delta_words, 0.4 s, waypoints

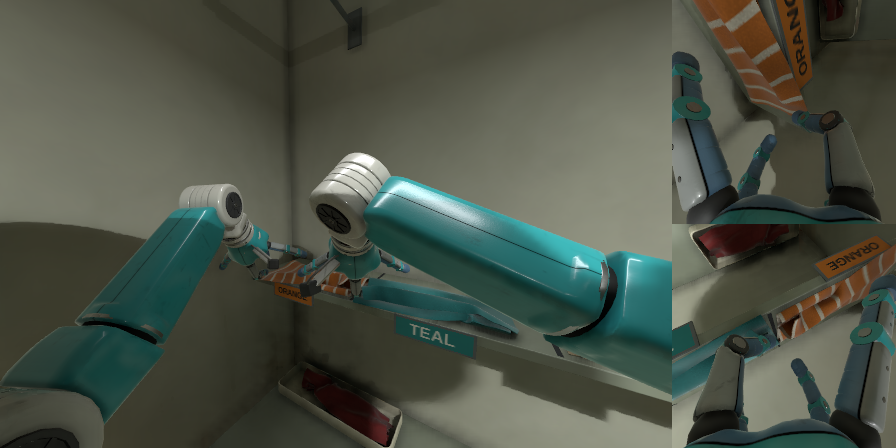R 34 134 402, 8 64 76, -2 -76 65, 28, tips 0 -21 123, 96 0 108, 0 21 123, -91 0 113. L -167 147 515, 12 64 76, 10 75 -65, 28, tips 0 21 123, 95 0 109, 0 -21 123, -96 0 108. Base. Head 8 6. Camera 1331, 0 11 99, 100 0 0

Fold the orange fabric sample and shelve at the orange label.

R right 1 up 9 near 30 tipaway 0 close 1t500500500i500500500m500500499r496500496 L left 7 up 8 near 24 tipaway 0 close 1t500500500i500500500m500500500r500500500 B500500500 E499500
